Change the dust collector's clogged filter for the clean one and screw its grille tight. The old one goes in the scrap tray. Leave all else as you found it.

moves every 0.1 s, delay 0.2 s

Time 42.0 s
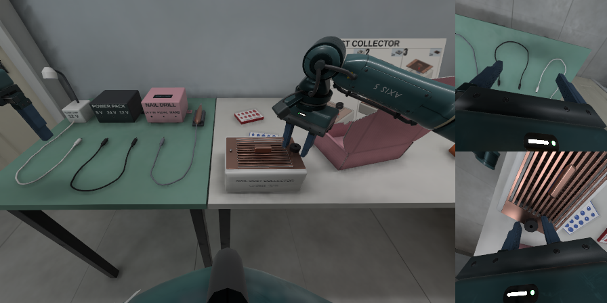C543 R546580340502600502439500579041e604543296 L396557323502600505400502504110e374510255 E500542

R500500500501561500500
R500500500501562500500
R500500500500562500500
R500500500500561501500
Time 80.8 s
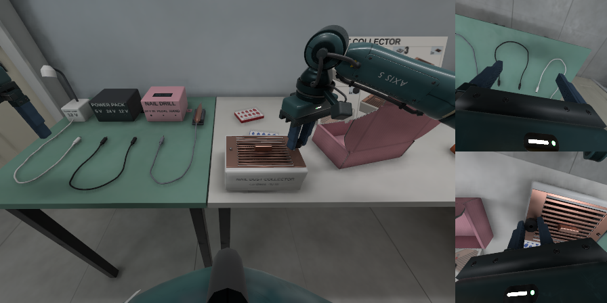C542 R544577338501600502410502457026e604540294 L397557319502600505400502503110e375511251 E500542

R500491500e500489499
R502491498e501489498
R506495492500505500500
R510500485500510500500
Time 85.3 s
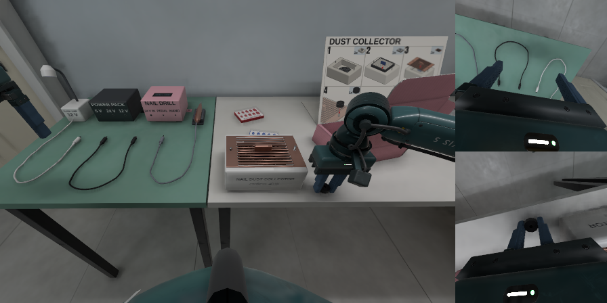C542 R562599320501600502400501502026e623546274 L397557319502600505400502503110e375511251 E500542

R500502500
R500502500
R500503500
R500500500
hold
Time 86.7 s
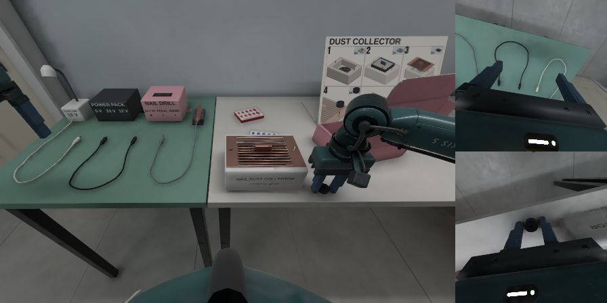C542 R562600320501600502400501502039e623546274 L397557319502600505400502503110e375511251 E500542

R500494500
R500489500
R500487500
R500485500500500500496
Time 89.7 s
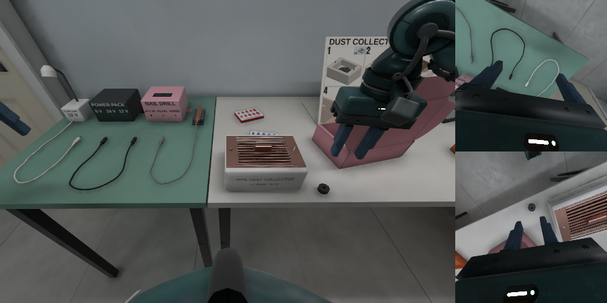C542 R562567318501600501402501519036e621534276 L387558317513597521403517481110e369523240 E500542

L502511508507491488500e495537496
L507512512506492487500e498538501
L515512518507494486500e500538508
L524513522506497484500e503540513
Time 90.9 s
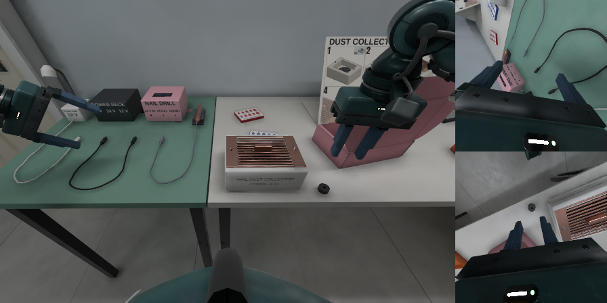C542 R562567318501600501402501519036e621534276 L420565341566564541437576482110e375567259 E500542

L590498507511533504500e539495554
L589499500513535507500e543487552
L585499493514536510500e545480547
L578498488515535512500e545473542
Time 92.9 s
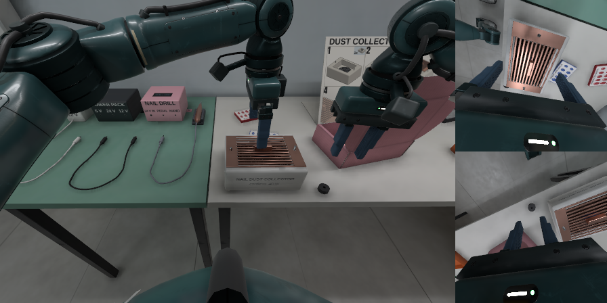C542 R562567318501600501402501519036e621534276 L514563332507600496501504600110e450522307 E500542

L500500500
L500500500500500500500
hold
Re501496499 L501501500500500500460
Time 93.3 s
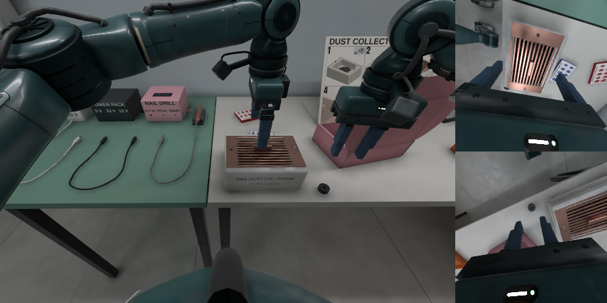C542 R562567318501600501402501519036e621534276 L515562332506600498503502600110e450521307 E500542

L503505500500500500460
L505508500500500500460
L506510501500500500460
L506509501500500500460
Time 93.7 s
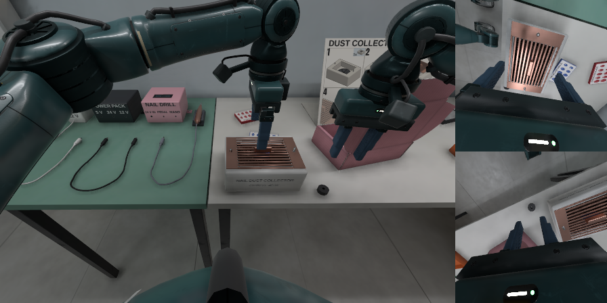C543 R562566321501600502402501519036e621533278 L515563335505600498503502600099e451520310 E500542

L506509501500500500460
L507509500500500500460
L506509500500500500467
L505509500
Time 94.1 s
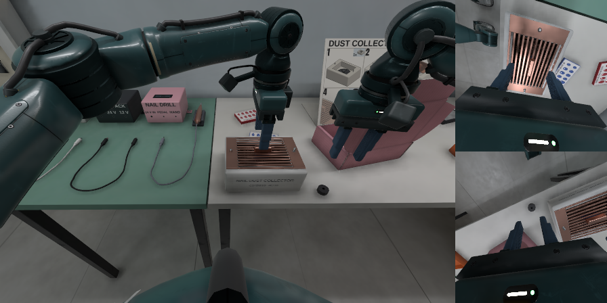C543 R562566321501600501402501519036e621533278 L518567336505600498503502600063e453523310 E500542

L502509501
L501508501
L500508500
L499508500
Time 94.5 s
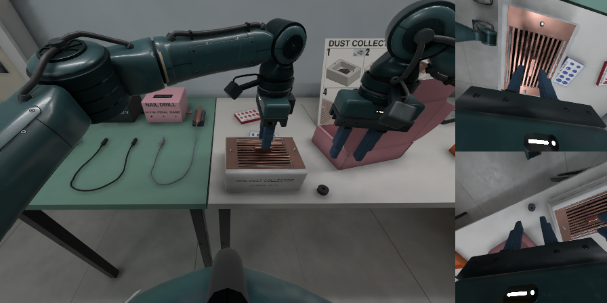C543 R562566321501600501402501519036e621533278 L520571336505600497503502600030e455525311 E500542

L499508500
L500507500
L501506500
L501504500
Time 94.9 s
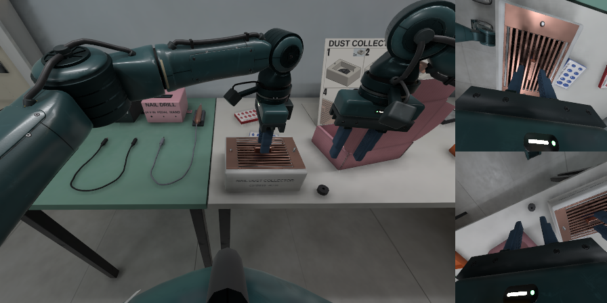C543 R562566321501600501402501519036e621533278 L519574336505600498503502600030e454527311 E500542

L500504500
L500503500
L500502500
hold
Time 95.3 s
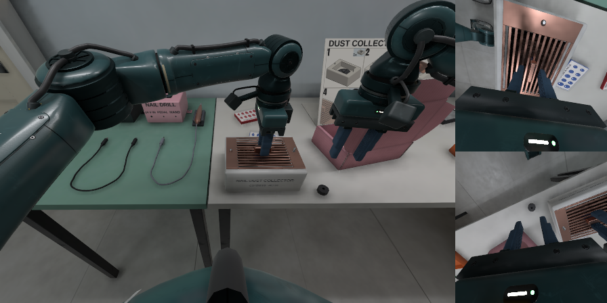C543 R562566321501600501402501519036e621533278 L520576336505600498503502600030e455528311 E500542

hold
L500500500500500500492
hold
L500500501
hold
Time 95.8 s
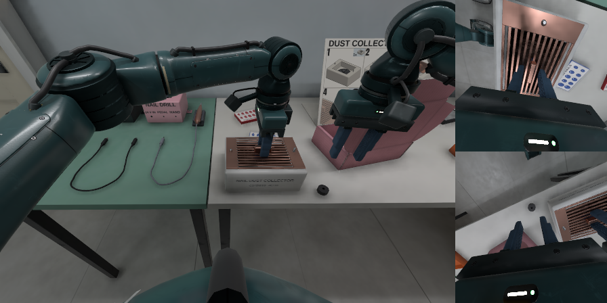C543 R562566321501600501402501519036e621533278 L520577336505600498503502600029e454528311 E500542

hold
L500500500500500500478
hold
hold
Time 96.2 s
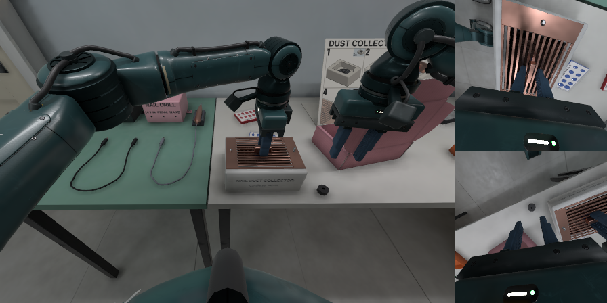C543 R562566321501600501402501519036e621533278 L520577336505600498503502600022e455528311 E500542

hold
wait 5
L499498500
L499497500
L500495500
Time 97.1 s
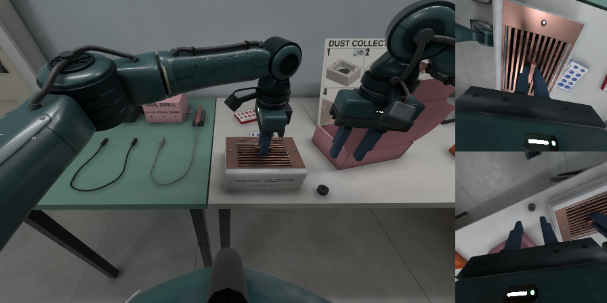C543 R562566321501600501402501519036e621533278 L520577336505600498503502600011e455528311 E500542

L500495500
L500495500
L500495500
L500495500
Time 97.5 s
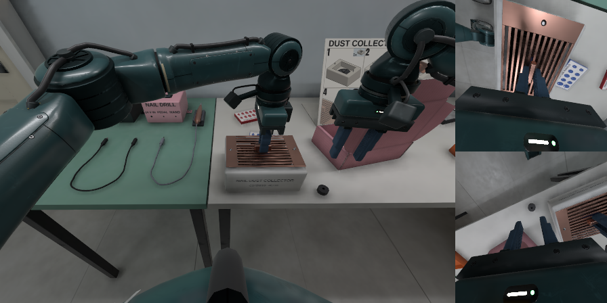C543 R562566321501600501402501519036e621533278 L520575336505600498503502600011e454528311 E500542

L500495500
L500495500e501494499
L500495500
L500495499
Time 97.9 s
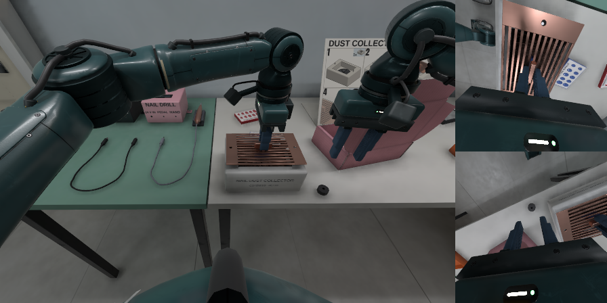C543 R562566321501600501402501519036e621533278 L520573336505600498503502600011e455527311 E500542

L500495500
hold
hold
hold
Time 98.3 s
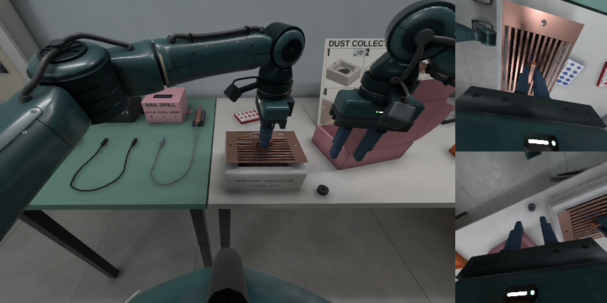C543 R562566321501600501402501519036e621533278 L520571336505600498503502600011e455525311 E500542

R498499501500504500494 L492495499
R496499502500508500500 L484490498
R494499502500510500500 L480487498
R494499502500510500500 L481488498
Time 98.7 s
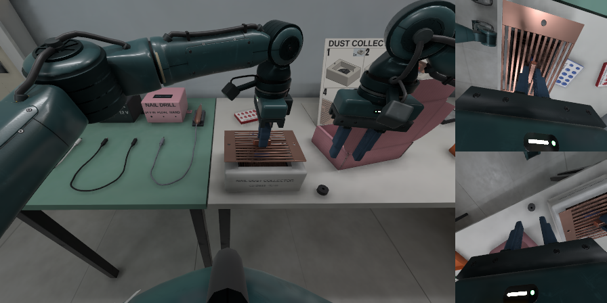C543 R562566321501600501403501523030e621533278 L517570336505600498503502600011e453525311 E500542

R493499503500511500500 L481487498
R492499504500512500500 L480487498
R491499505500513500500 L478491493e477493498
R492499506500514500500 L476496488e473494497
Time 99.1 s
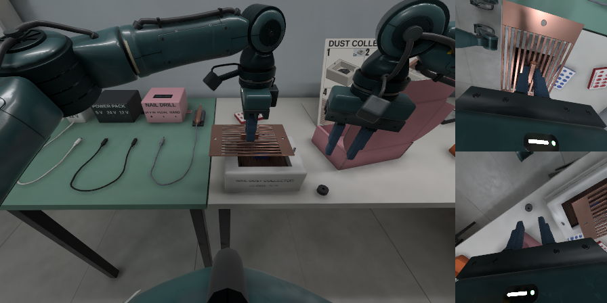C543 R559566322501600501407501538030e619532280 L509565335505600498503502600011e445522311 E500542

R491499505500513500500 L475498487
R491500505500513500500 L476498487
R491500506500513500500 L476497486
R491500506501513500500 L475497486
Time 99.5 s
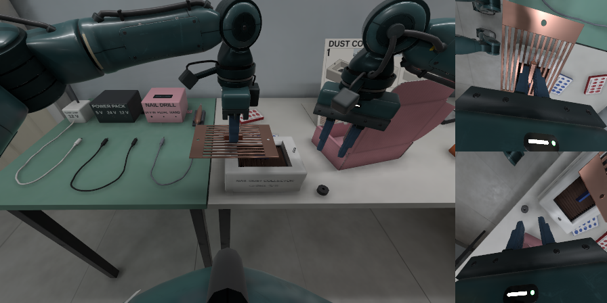C543 R556566324502600500417501555030e616531284 L499563331505600498503502600011e434520310 E500542

R491499505501513500500 L475497487
R492499505500514500500 L476497487
R492500505500514500500 L475497487
R491500506500513500500 L475497487e473498489
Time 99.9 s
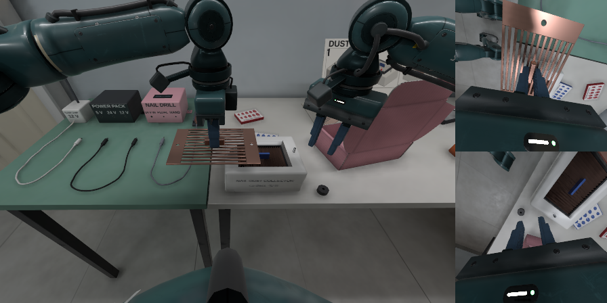C543 R553565326502600501429501571030e613531287 L488562325505600498503502600011e423521308 E500542

R487500507500513500500 L474498486e474498488
R483501508500514500500 L474498486e475500488
R481502509500515500500 L474498487e476502488
R481501510500515500500 L475498487e476502487
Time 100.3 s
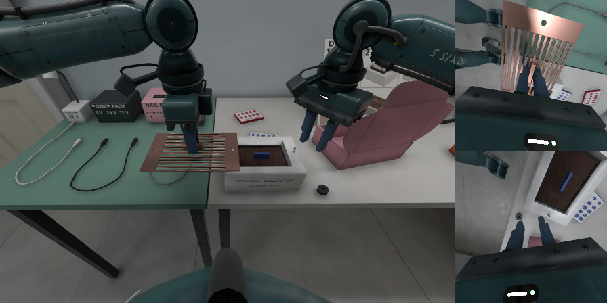C543 R548565329502600500445501583030e610530290 L478561319505600498503502600011e412520304 E500542

R481501510501514500500 L476499487e477502486
R480501509501514500500 L477498487
R480501509500515500500 L476498486
R480501509500515500500 L477498487
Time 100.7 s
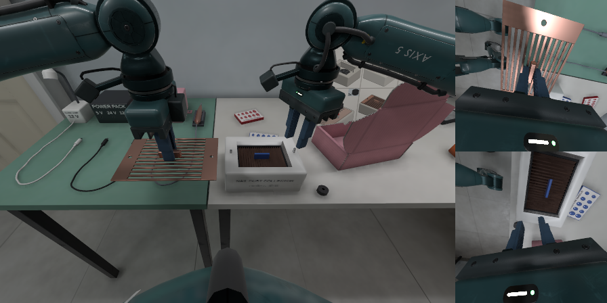C543 R540566333502600500464501593030e603528296 L467561314505600498503502600011e401521298 E500542

R480501510500514500500 L485499492
R481501510501514500500 L495499497
R481501510501515500500
R482501509500514500500
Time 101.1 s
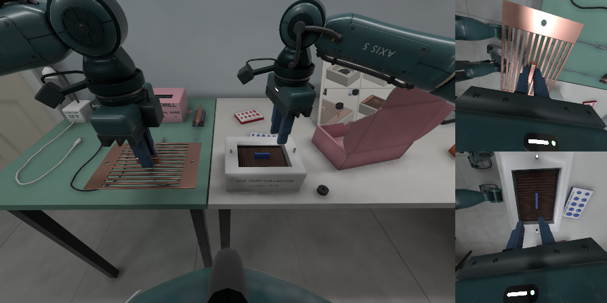C543 R532567336502600499485501599030e595527301 L459560310505600498503502600011e393523292 E500542

R488501506500508501500
L500500500
hold
R500500500500500500500
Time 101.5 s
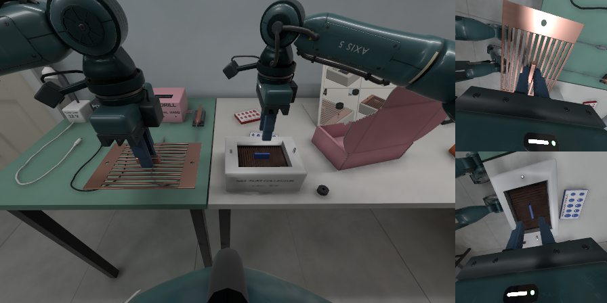C543 R526567339502600499501501600030e589527304 L459560309505600498503502600011e393523292 E500542

R500500500
R500501500500500500494
R501506499
R501512499
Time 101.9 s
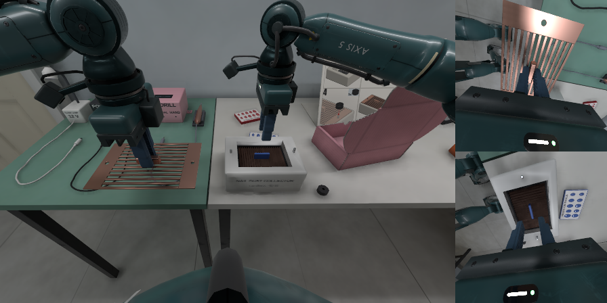C543 R526567339502600499501501600029e589527304 L459560309505600498503502600011e393523292 E500542

R500516500e501502500
R500516500e501503500
R500515500
R501516500
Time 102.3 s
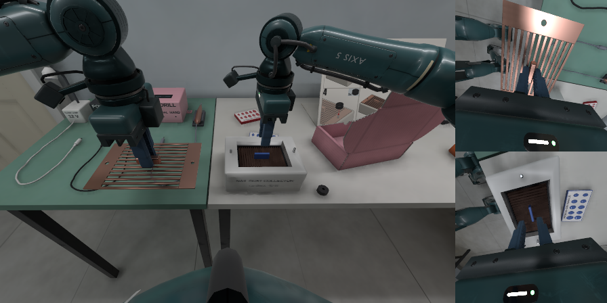C543 R526572339502600499501501600024e589528304 L459560309505600498503502600011e393523292 E500542

R500516500
R500515500
R500512500
R501510500
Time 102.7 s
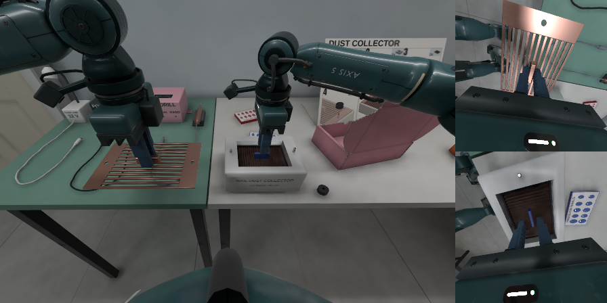C543 R526579339502600499501501600024e590531304 L459560309505600498503502600011e393522292 E500542

R500508500
R500507500
R500506500
R500505501
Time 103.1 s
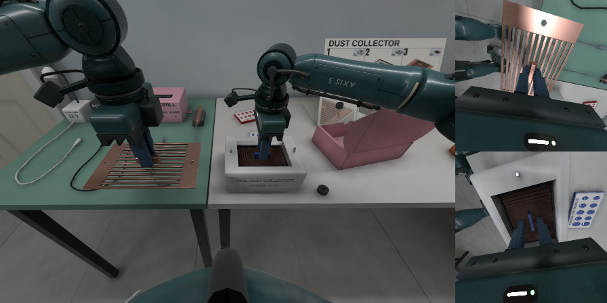C543 R526583339502600499501501600024e590533304 L459560309505600498503502600011e393522292 E500542

R500504501
R500503500
hold
hold
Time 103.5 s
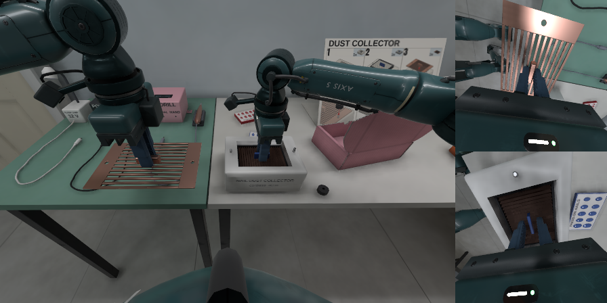C543 R526585339502600499501501600024e590534304 L459560309505600498503502600011e393522292 E500542

R500500500
hold
R500500500500500500476
hold
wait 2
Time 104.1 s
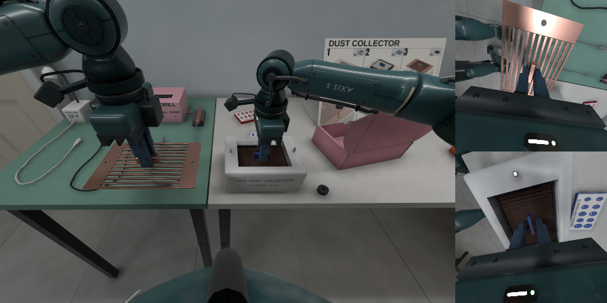C543 R526585339502600499501501600017e590534304 L459560309505600498503502600011e393522292 E500542

hold
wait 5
R500499500
R500496500
R500494500
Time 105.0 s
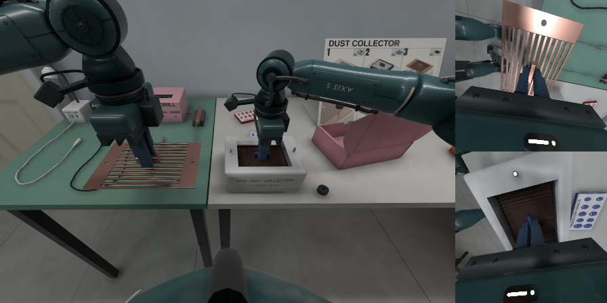C543 R526585339502600499501501600005e590534304 L459560309505600498503502600011e393522292 E500542

R500494500
R500494500
R500494500
R500494500
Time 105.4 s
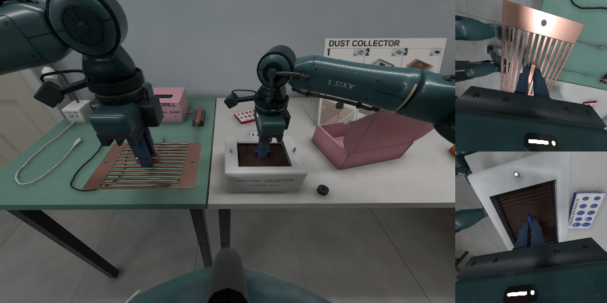C543 R526583339502600499501501600005e590534304 L459560309505600498503502600011e393522292 E500542

R500494500
R500494500
R500494500
R500494500
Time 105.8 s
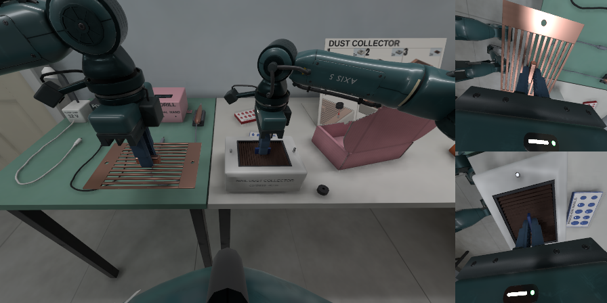C543 R526581339502600499501501600005e590532304 L459560309505600498503502600011e393522292 E500542

R500494500
R500494500
R500493500
R500493500
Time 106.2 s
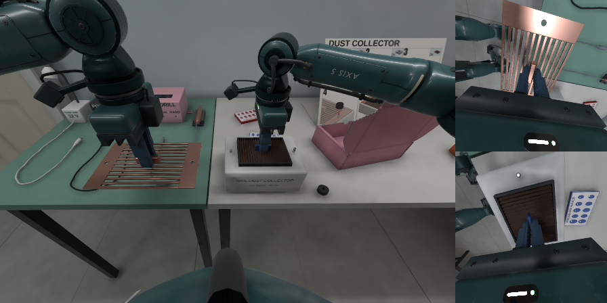C543 R526578339502600499501501600005e590531304 L459560309505600498503502600011e393522292 E500542

R500494500
R500494500
R500494499
R499495499
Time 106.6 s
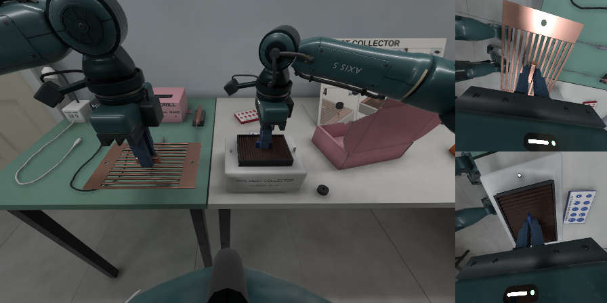C543 R526575339502600499501501600005e590530304 L459560309505600498503502600011e393522292 E500542

hold
hold
hold
R501495500
R501490499
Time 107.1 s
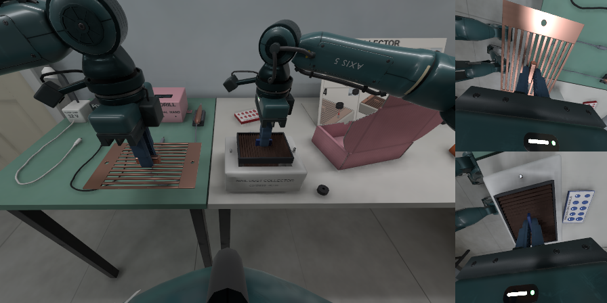C543 R526574339502600499501501600005e590529304 L459560309505600498503502600011e393522292 E500542

R501487499
R501487497
R505488489
R510489479
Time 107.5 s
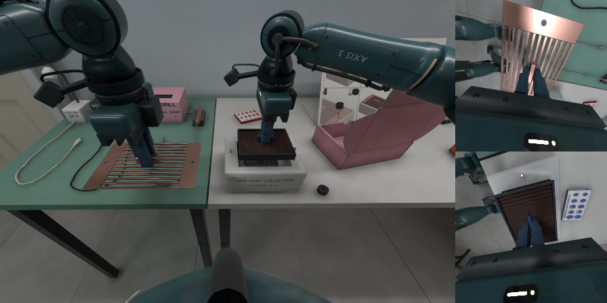C543 R527570339502600499501501600005e590528304 L459560309505600498503502600011e393522292 E500542

R513490474
R513491472
R518494469
R524497466
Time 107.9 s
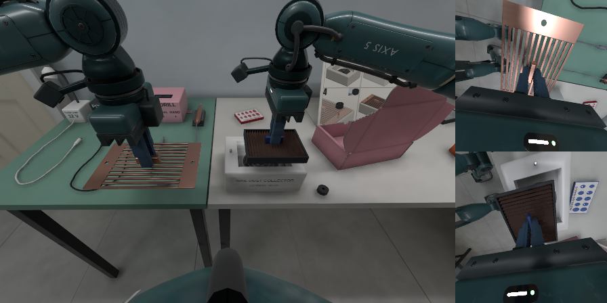C543 R530565330502600500501500600005e595526301 L459560309505600498503502600011e393522292 E500542

R527499465
R527499465e529499476
R527499465
R527499466
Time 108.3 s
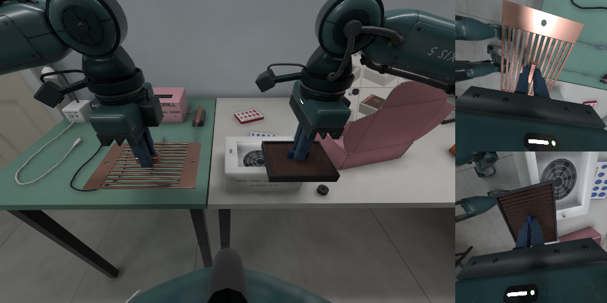C543 R540564315502600500501500600005e606526293 L459560309505600498503502600011e393523292 E500542

R527499466
R524498468
R515498480
R505499493
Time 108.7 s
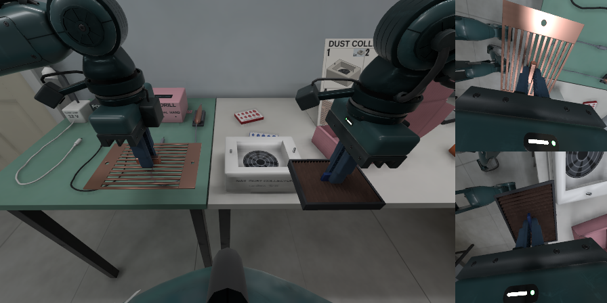C543 R551564301501600500501500600005e618527281 L459560309505600498503502600011e393523292 E500542

hold
hold
hold
B500499500
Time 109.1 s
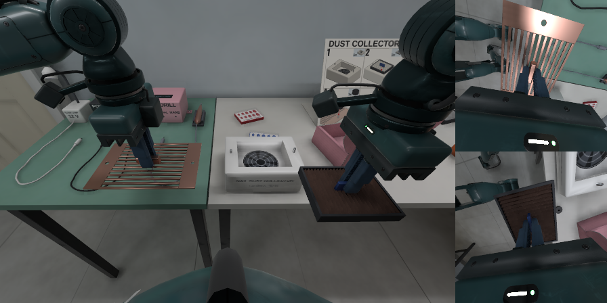C543 R554564297502600499501501600005e621528276 L459560309505600498503502600011e393523292 E500542

R500500500 B500497501
B499495502
B499493503
B498492503
B498490504
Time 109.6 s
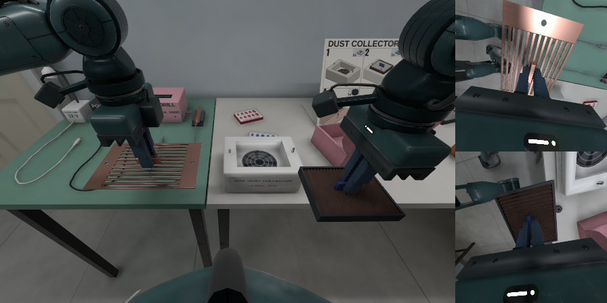C543 R552564298502600499499501600005e620528278 L458561308505600498501502600011e392523289 E500542

B498488505
B498485506
B498484506
B497482507
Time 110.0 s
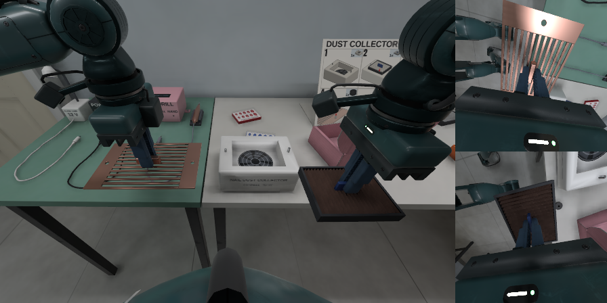C542 R555559301502600499501501600005e622523280 L461556313505600498503502600011e394518296 E500542

B497480508
B496478508
B496477509
B496476510
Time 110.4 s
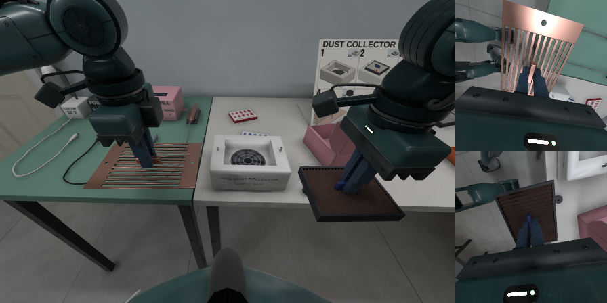C542 R552564295502600499500501600005e619529275 L458561306505600498502502600011e391523288 E500542

B496474510
B496472510
B496471511
B495470512
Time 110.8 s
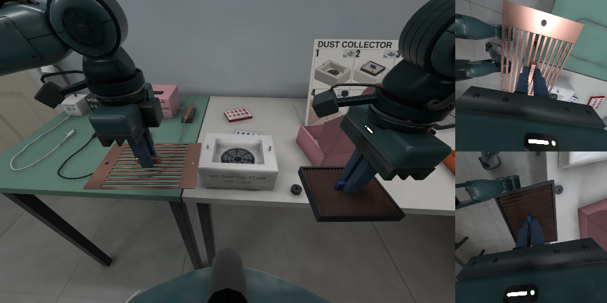C542 R557561294502600499500501600005e624525273 L463558305505600498502502600011e395520287 E500542

B495468513
B495466513
B495465513
B494464514
